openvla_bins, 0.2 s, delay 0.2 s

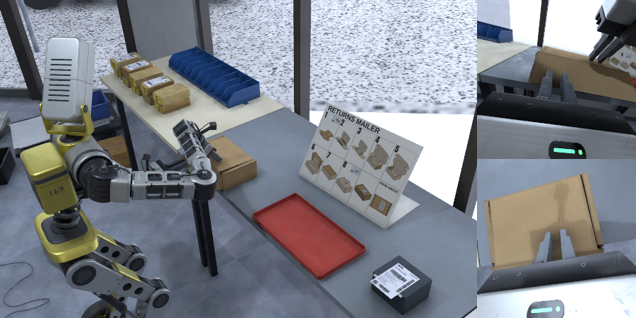R -84 -6 1869, 54 47 70, 54 45 -71, 16. L -221 16 1929, 83 -39 39, 55 44 -71, 16. Base. Camera 1948, -7 -82 -57

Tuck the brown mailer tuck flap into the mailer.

128 128 128 128 128 128 37 134 130 134 128 128 128 37 128 128 128
